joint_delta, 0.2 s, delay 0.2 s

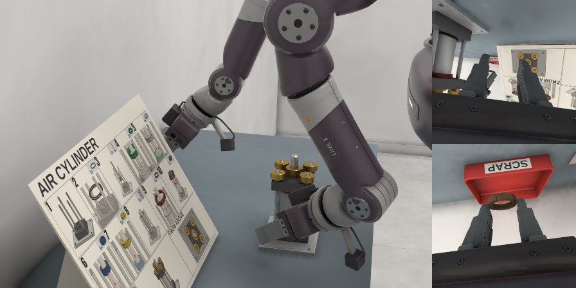R joints -4 56 38 63 2 -17 -1, 629 -146 91, 64 4 -77, -6 100 0, 37. L joints 4 50 64 97 -32 -80 -20, 351 90 80, 66 -48 -58, 59 81 0, 42. Torso joints 882. Base. Camera 215 1161 633, 20 -91 -35, -98 -22 1

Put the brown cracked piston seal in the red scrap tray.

R493646397352489606508463 L500500501500500499499500 B500500500
